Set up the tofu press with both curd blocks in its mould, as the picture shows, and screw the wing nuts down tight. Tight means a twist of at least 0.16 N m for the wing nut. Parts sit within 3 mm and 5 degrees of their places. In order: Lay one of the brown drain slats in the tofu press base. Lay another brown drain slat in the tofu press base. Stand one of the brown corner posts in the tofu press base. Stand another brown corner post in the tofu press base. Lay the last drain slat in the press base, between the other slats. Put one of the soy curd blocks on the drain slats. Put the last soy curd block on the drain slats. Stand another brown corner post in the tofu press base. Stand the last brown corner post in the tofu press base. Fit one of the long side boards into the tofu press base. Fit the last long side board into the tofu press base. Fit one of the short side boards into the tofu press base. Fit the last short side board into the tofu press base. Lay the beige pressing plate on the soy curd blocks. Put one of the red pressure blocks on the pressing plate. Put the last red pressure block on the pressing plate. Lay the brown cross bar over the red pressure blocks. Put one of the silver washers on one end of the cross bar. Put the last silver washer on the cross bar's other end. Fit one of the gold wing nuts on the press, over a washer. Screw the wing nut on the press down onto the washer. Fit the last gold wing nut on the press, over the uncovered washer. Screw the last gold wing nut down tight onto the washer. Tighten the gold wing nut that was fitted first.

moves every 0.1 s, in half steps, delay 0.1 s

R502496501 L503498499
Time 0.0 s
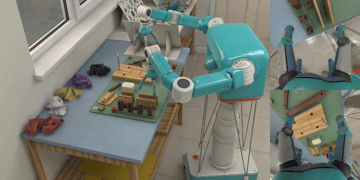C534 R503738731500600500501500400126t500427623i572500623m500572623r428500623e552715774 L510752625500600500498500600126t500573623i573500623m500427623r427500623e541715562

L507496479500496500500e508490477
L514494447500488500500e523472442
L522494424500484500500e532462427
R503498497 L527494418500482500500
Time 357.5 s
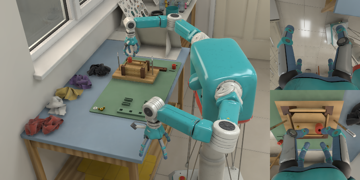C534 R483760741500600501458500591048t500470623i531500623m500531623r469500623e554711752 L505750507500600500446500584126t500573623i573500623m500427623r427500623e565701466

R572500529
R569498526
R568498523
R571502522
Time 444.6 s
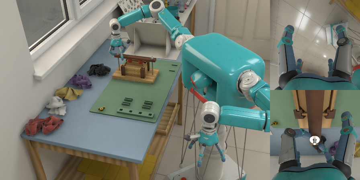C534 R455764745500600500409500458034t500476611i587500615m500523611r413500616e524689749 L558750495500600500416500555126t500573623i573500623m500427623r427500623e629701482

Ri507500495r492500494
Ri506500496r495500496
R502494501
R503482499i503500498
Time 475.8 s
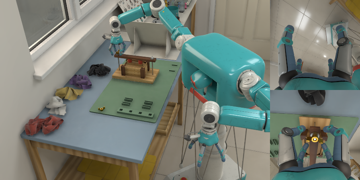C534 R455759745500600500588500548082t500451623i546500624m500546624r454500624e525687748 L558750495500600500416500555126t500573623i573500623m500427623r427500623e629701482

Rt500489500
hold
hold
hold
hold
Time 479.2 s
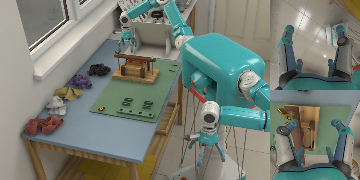C534 R472756755500600500588500547107t500439623i560500623m500560623r440500623e537671743 L558750495500600500416500555126t500573623i573500623m500427623r427500623e629701482

R505496483
R500496480t500501500
R497498481
R495498482t500498499
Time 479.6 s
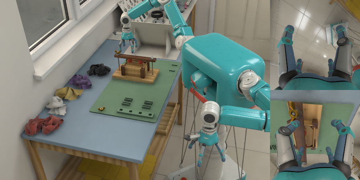C534 R473756751500600500588500548103t500443624i560500623m500560623r440500623e537670743 L558750495500600500416500555126t500573623i573500623m500427623r427500623e629701482

R492498483
R490498487t500496500
R488498488t500495500 L500498500
R484496491
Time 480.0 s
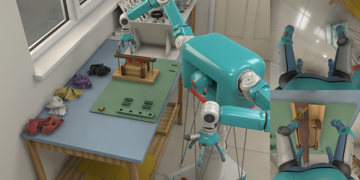C534 R471757748500600500588500548104t500442624i560500623m500560623r440500623e535671743 L558750495500600500416500555126t500573623i573500623m500427623r427500623e629701482

R483496495t500495499
R482496501t500495499
R481496503t500495499
R484498506t500495499
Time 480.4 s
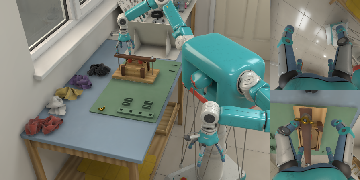C534 R467756748500600500588500548106t500440623i560500623m500560623r440500623e533674744 L558750495500600500416500555126t500573623i573500623m500427623r427500623e629701482

R487498510
R486498511
R487498514t500498499
R493498517
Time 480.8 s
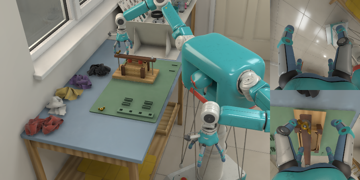C534 R464757750500600500588500548110t500437623i560500623m500560623r440500623e531676745 L558750495500600500416500555126t500573623i573500623m500427623r427500623e629701482

R496496518
R502496520t500501500
R504496521t500502501
R507496518t500503501
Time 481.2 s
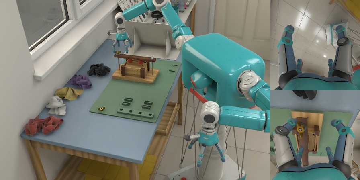C534 R464757754500600500588500548111t500436622i560500623m500560623r440500623e531677746 L558750495500600500416500555126t500573623i573500623m500427623r427500623e629701482

R511494516t500504501
R511496514t500505501
R515496511t500505501
R518498510t500505501
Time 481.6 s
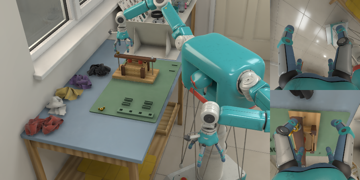C534 R466756756500600500588500548109t500437623i560500623m500560623r440500623e532676745 L558750495500600500416500555126t500573623i573500623m500427623r427500623e629701482

R519498506t500506501
R519498502
R520498500t500506501
R518496495t500506501
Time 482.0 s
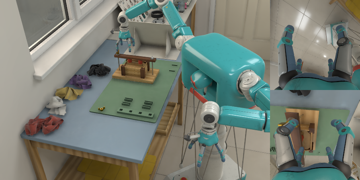C534 R469757757500600500588500548107t500439623i560500623m500560623r440500623e534673744 L558750495500600500416500555126t500573623i573500623m500427623r427500623e629701482

R517498492
R514498489t500504500
R511496485
R510496482t500501500
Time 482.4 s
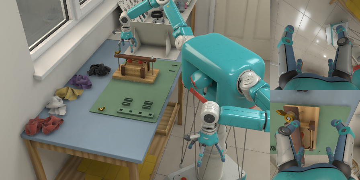C534 R472757755500600500588500548103t500443623i560500623m500560623r440500623e536671743 L558750495500600500416500555126t500573623i573500623m500427623r427500623e629701482

R506498481
R504498482t500499500
R503496484t500498500
R500496489t500497500
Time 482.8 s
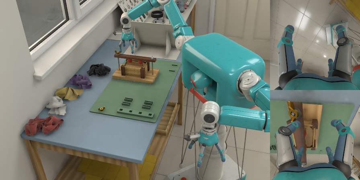C534 R473757751500600500588500548103t500444624i560500623m500560623r440500623e537670742 L558750495500600500416500555126t500573623i573500623m500427623r427500623e629701482

Rt500496500
Rt500495499
Rt500495499
Rt500495499
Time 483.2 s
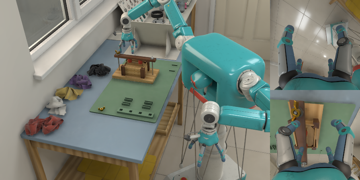C534 R473757751500600500588500548104t500442624i560500623m500560623r440500623e537670742 L558750495500600500416500555126t500573623i573500623m500427623r427500623e629701482

Rt500495499
Rt500495499
Rt500494499
hold
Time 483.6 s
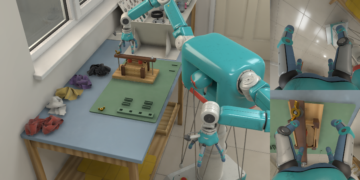C534 R473757751500600500588500548106t500441623i560500623m500560623r440500623e537670742 L558750495500600500416500555126t500573623i573500623m500427623r427500623e629701482

hold
Rt500495499
hold
hold
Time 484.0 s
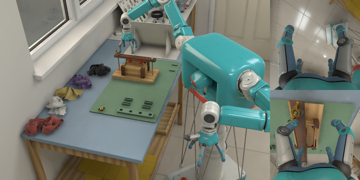C534 R473757751500600500588500548108t500439623i560500623m500560623r440500623e537670742 L558750495500600500416500555126t500573623i573500623m500427623r427500623e629701482

hold
hold
R496496494t500497499
R490496487
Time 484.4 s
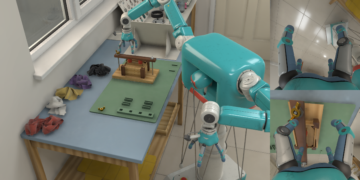C534 R473757750500600500588500548108t500439623i560500623m500560623r440500623e536670742 L558750495500600500416500555126t500573623i573500623m500427623r427500623e629701482

R489498486
R486498487
R484498491t500497500
R483498495
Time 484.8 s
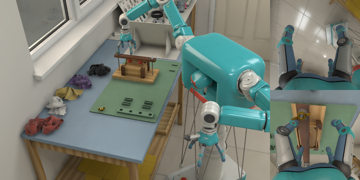C534 R470757748500600500588500548107t500439623i560500623m500560623r440500623e534671743 L558750495500600500416500555126t500573623i573500623m500427623r427500623e629701482

R482498501
R483496504
R484498506
R485498509
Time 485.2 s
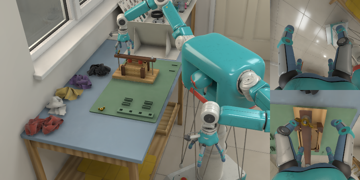C534 R466757748500600500588500548108t500439623i560500623m500560623r440500623e532674744 L558750495500600500416500555126t500573623i573500623m500427623r427500623e629701482

R488496512
R489496515
R491498516t500499500
R495498515
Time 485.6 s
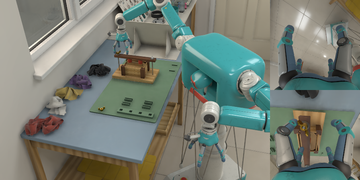C534 R463757751500600500588500548109t500437623i560500623m500560623r440500623e531677745 L558750495500600500416500555126t500573623i573500623m500427623r427500623e629701482

R499498517t500501500
R502496520
R506496520t500502500
R510496517t500503500
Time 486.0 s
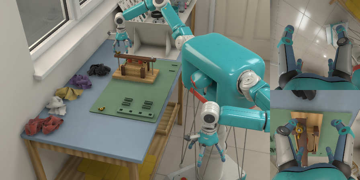C534 R464757755500600500588500548109t500437623i560500623m500560623r440500623e531677745 L558750495500600500416500555126t500573623i573500623m500427623r427500623e629701482

R513496515
R519496512t500504500
R520496509
R520494504
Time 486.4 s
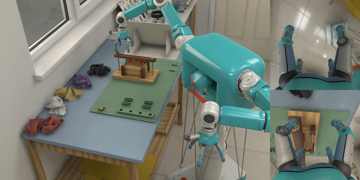C534 R467757757500600500588500548109t500438622i560500623m500560623r440500623e532675745 L558750495500600500416500555126t500573623i573500623m500427623r427500623e629701482

R519494502t500505501
R520496498
R520496494t500505501
R519498491498500499500t500505501
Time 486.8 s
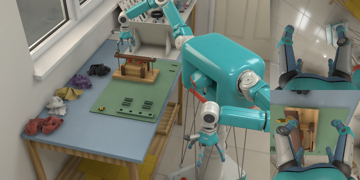C534 R470757757500600500588500548107t500439623i560500623m500560623r440500623e535672744 L558750495500600500416500555126t500573623i573500623m500427623r427500623e629701482

R516498489
R511498485
R507498483
R505498483t500501500
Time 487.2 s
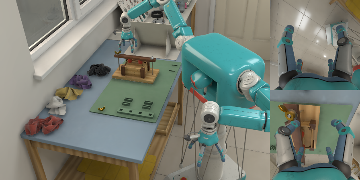C534 R473757754500600500588500547103t500443624i560500623m500560623r440500623e536670743 L558750495500600500416500555126t500573623i573500623m500427623r427500623e629701482

R502496481t500499500
R497496481t500498500
R494496484t500496500
R493496486t500496499
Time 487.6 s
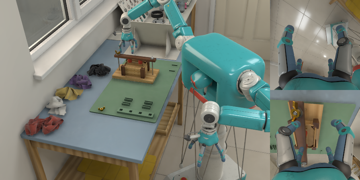C534 R472757750501600500588500548103t500444624i560500623m500560623r440500623e536670742 L558750495500600500416500555126t500573623i573500623m500427623r427500623e629701482

R490498487t500495499
R487498490t500495499
R483496493t500495499
R481496494t500494499
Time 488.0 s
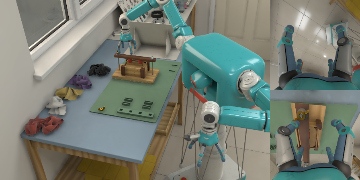C534 R470757748501600500588499548104t500442623i560500623m500560623r440500623e534671743 L558750495500600500416500555126t500573623i573500623m500427623r427500623e629701482

R482496496
R485496500t500494499
R490498502
hold
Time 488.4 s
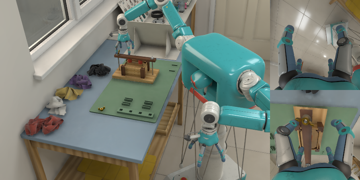C534 R467757748501600500588500548108t500439623i560500623m500560623r440500623e532674744 L558750495500600500416500555126t500573623i573500623m500427623r427500623e629701482

hold
hold
R493496506t500498500
R487496510t500499500
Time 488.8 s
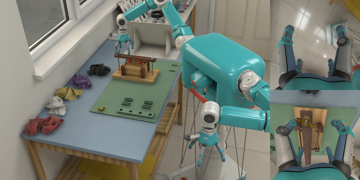C534 R466757748500600500588500548109t500438623i560500623m500560623r440500623e532674744 L558750495500600500416500555126t500573623i573500623m500427623r427500623e629701482

R488498512
R490498513
R491496516t500499500
R495498517t500501500
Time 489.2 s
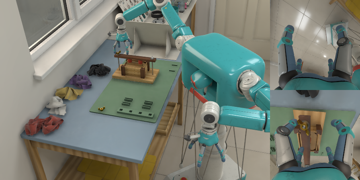C534 R464757751500600500588500548109t500438623i560500623m500560623r440500623e531677745 L558750495500600500416500555126t500573623i573500623m500427623r427500623e629701482

R498498519t500501500
R501498518
R504498517
R508498517t500502501
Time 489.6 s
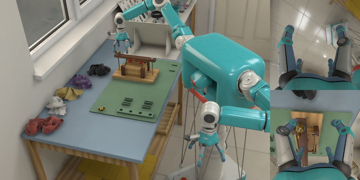C534 R463757754500600499588500548109t500438623i560500623m500560623r440500623e530677745 L558750495500600500416500555126t500573623i573500623m500427623r427500623e629701482

R513498516
R516498513t500503501
R517498512t500504501
R517496507t500505500
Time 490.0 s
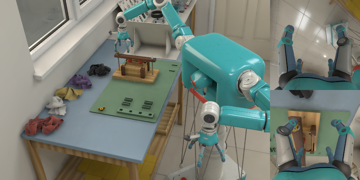C534 R466757757500600500588500548110t500437623i560500623m500560623r440500623e532676745 L558750495500600500416500555126t500573623i573500623m500427623r427500623e629701482

R518496504
R520498500t500506500
R519498497
R518498493
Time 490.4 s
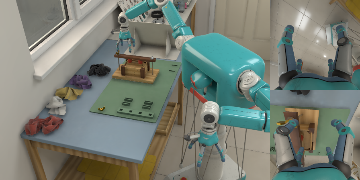C534 R470757757500600500588500548107t500440623i560500623m500560623r440500623e534673744 L558750495500600500416500555126t500573623i573500623m500427623r427500623e629701482

R517498490t500504501
R516498489
R513498484
R513496480
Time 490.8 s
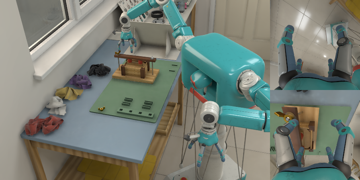C534 R472758756500600500589500546108t500439623i560500623m500560623r440500623e536671743 L558750495500600500416500555126t500573623i573500623m500427623r427500623e629701482

R511496474t500506501
R507498468
R506498466
R506498466
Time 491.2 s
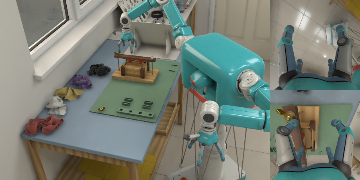C534 R471757753499600501590500544108t500439623i560500623m500560623r440500623e536670742 L558750495500600500416500555126t500573623i573500623m500427623r427500623e629701482

R504496467
R503496469t500507501
R499496473
R495498476
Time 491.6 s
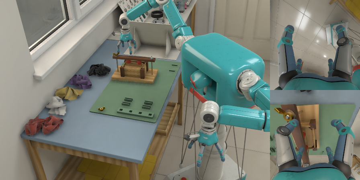C534 R470757750500600501590500544106t500440623i560500623m500560623r440500623e535670742 L558750495500600500416500555126t500573623i573500623m500427623r427500623e629701482

R494498480
R493500482
R495500482t500499500
Rt500496500
